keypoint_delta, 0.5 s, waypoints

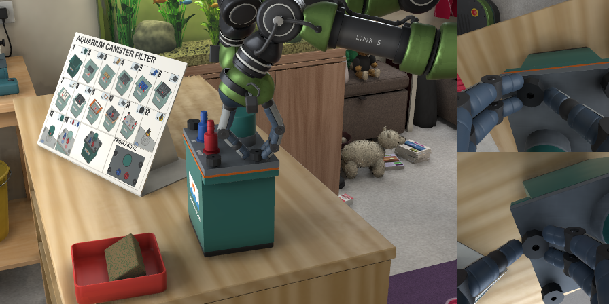R -1 464 1234, -5 99 -13, 4 -12 -99, 18, tips 0 -17 144, 12 18 146, -12 17 146. L 38 464 1062, 13 99 5, -99 13 1, 18, tips 0 18 144, 12 -17 146, -12 -16 147. Base. Camera 672, -1 40 92, 100 2 0

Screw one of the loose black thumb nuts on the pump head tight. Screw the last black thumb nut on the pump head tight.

R485501497488503498567499505t500491501i500507500m500507500 L511500489482502477480498558t500507501i500492500m500491500 B500500499
